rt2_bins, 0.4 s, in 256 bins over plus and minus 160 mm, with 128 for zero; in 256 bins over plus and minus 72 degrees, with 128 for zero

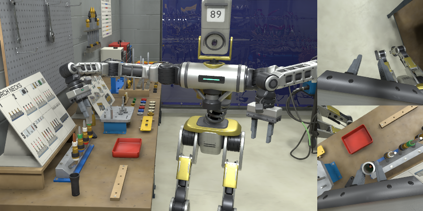R 323 -510 182, 2 42 -91, 100 -5 0, 26. L 375 223 183, 0 0 -100, -46 -89 0, 47. Base. Camera 1493 156 618, -92 -27 -29, -28 96 1

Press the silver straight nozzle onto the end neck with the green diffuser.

0 128 128 114 128 128 128 255 128 128 128 128 128 128 145 128 128 128
